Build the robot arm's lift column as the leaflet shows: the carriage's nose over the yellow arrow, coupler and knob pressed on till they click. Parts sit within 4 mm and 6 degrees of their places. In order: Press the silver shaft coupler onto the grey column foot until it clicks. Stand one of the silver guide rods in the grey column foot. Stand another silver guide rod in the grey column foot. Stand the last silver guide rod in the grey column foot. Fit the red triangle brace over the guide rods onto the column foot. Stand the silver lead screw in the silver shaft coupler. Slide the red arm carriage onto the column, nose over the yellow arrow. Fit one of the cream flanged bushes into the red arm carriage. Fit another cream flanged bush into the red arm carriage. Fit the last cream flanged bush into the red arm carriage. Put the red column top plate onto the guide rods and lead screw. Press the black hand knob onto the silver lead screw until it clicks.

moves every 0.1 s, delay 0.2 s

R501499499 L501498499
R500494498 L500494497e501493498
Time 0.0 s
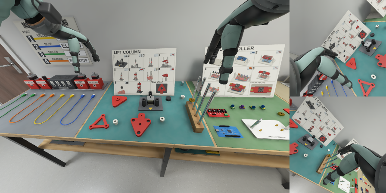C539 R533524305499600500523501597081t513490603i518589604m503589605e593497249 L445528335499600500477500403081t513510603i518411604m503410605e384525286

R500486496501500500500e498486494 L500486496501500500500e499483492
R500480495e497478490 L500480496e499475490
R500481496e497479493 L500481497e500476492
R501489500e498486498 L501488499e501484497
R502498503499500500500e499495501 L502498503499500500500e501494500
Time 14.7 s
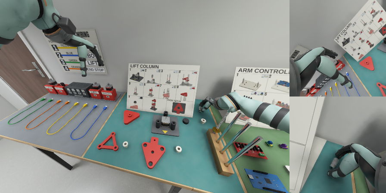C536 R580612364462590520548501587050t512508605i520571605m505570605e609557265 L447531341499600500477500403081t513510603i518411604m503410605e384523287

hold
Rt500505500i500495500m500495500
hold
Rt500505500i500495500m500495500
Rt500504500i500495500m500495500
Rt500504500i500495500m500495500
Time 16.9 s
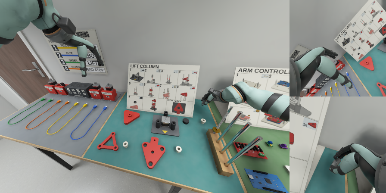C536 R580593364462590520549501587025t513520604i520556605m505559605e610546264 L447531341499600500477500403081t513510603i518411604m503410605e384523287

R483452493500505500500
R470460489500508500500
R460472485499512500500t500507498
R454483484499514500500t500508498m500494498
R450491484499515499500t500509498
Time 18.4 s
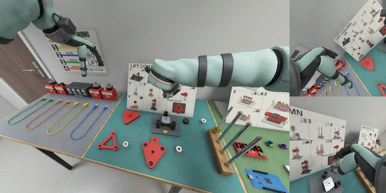C537 R515569343484591537592500540024t512520604i520555605m505559605e562519284 L447531341499600500477500403081t513510603i518411604m503410605e385523287

R464531486500503500500e461514506
R467535487
R469538487
R470538489
R472535490
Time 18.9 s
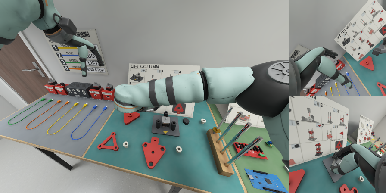C536 R494588336487592538595500533024t512520604i520555605m505559606e541529287 L447531341499600500477500403081t513510603i518411604m503410605e385523287

R478531491
R487527494
R495521496
R499514497
R501507498
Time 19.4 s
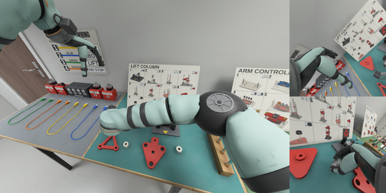C536 R482606332487592538594500533024t512520604i520555605m505559606e530541287 L447531341499600500477500403081t513510603i518411604m503410605e385523287

hold
hold
hold
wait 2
R502499500t501508498i499500500m500492497
hold
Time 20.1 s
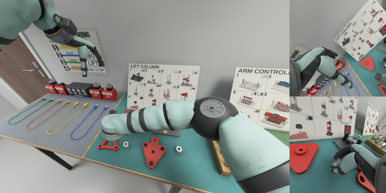C536 R482609332487592538594500533024t512520604i520555605m505559606e530542288 L447531341499600500477500403081t513510603i518411604m503410605e385523287

R501498499
hold
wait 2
R501501499
R501503499
R501504499
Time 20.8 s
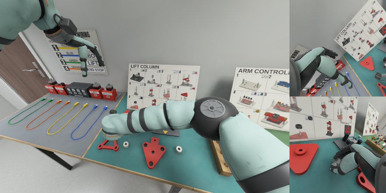C536 R482610332487592538594500533024t513521604i520555605m505559606e530543288 L447531341499600500477500403081t513510603i518411604m503410605e385523287

R501504499
R501504499
R501503498
R501498498
hold
